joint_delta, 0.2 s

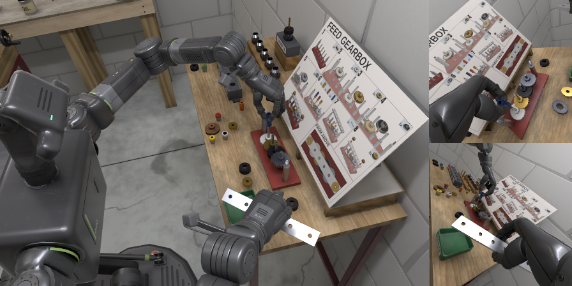R joints 106 59 -82 118 -96 43 -162, 508 -107 138, 25 28 -93, 62 69 37, 26, tips 15 25 124, 24 66 126, 6 67 125, -10 43 56, -22 42 51. L joints 106 50 -77 92 88 -68 14, 591 204 131, 2 -6 -100, -87 49 -5, 6, tips 15 -33 124, 24 -53 125, 6 -57 125, -10 -43 56, -22 -42 51. Torso joints 184. Base. Camera 404 -448 782, 2 67 -74, 98 -14 -10

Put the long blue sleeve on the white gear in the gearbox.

R500500500500500500500485t503525492i499488497m500490497r500500500l500500500 L498501500501499502500494t502489497i498505498m500505498r500500500l501501501 B500500500
